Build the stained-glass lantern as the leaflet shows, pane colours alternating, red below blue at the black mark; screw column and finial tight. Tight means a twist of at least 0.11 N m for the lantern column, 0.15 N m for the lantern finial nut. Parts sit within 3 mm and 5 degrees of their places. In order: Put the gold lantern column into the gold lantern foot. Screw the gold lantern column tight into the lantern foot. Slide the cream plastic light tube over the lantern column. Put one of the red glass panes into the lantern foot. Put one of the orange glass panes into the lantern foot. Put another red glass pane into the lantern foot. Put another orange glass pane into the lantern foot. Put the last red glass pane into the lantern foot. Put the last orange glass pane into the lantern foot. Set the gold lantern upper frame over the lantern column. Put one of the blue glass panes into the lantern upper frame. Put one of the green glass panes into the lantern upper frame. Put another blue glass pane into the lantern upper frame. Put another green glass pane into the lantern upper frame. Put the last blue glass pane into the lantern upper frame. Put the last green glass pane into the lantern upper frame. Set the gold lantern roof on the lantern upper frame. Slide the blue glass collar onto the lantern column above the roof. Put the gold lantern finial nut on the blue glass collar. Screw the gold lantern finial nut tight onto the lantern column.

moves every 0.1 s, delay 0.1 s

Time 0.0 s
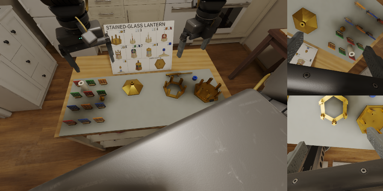C559 R553583353500600500591500541110e604490324 L461576327500600500409500460110e420487281 E476559

hold
R500497500 L500497500
R500491500e500491500 L500491500e500491500
R500482500e500482500 L500482500e500482500
R500475499e500476499 L500476499e500476499
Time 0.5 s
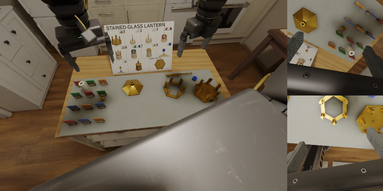C559 R553583353500600500591500541110e604489324 L461575327500600500409500460110e420487281 E476559

R500473499e500476498 L500473499e500476498
R500475499e500477499 L500475499e500477499
R500477500e500478500 L500477500e500477500
R500478500e500478500 L500478500e500477500
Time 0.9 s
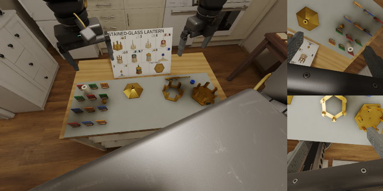C559 R553582353500600500591500541110e604489324 L461574327500600500409500460110e420486280 E476559

R500480500e499479501 L500479500e500479501
R500486500e499482504 L500485500e499482503
R499493500
hold
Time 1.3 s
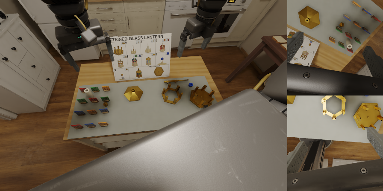C559 R553584354500600500591500541110e604490325 L461576327500600500409500460110e420487281 E476559

hold
hold
hold
hold
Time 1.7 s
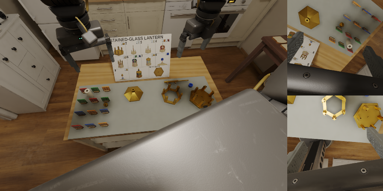C559 R553583353500600500591500541110e604490325 L461576327500600500409500460110e420487281 E476559

B500500498
B500500492
B500500483
B500500475
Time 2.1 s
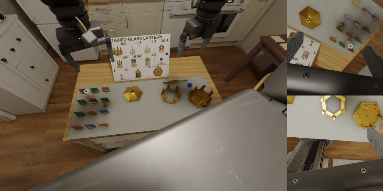C559 R553583353500600500591500541110e604490324 L461576327500600500409500460110e420487281 E476559

R503500499 B500500467
B500500460
B500500453
L501500500 B500500446
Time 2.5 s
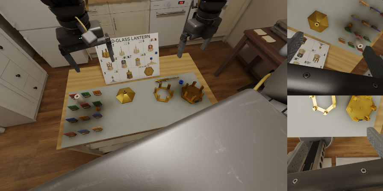C559 R553583353500600500591500541110e604490324 L461576327500600500409500460110e420487281 E476559

B500500440
B500500435
B500500429
R502499499 B500500425
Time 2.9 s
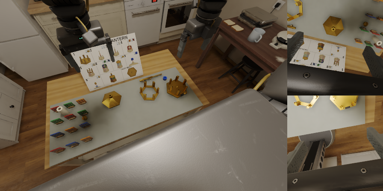C559 R553583353500600500591500541110e604490324 L461576327500600500409500460110e420487281 E476559

L501499499 B500500423
B500500420
B500500418
B500500417
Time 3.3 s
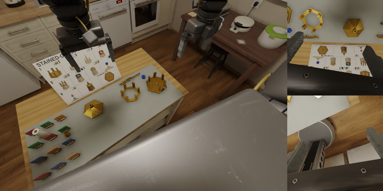C559 R554583353500600500591500541110e605490324 L461576327500600500409500460110e420487281 E476559

B500500417
B500500418
B500500419
B500500421
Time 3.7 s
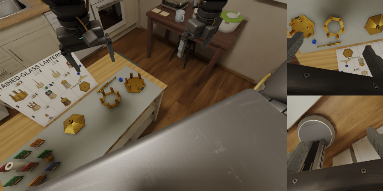C559 R553583353500600500591500541110e604490324 L461576327500600500409500460110e420487281 E476559

B500500425
B500500428
B500500433
R499500500 B500500438
